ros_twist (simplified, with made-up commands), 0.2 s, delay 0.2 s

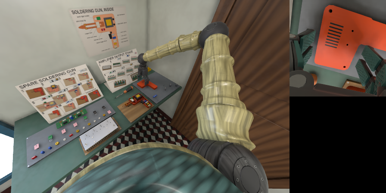R 818 -366 854, -1 0 -100, -95 -32 0, 88. Base. Head -27 47. Camera 122 -36 1455, 61 -30 -73, -45 -89 0

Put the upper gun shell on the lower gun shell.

twist: {linear: {x: -0.005, y: 0.040, z: -0.037}, angular: {x: -0.02, y: -0.04, z: 0.04}}
gripper: {position: 0.088}
cmd_vel: {linear: {x: 0.000, y: 0.000}, angular: {z: 0.00}}
head: {pan: 0.00, tilt: 0.00}
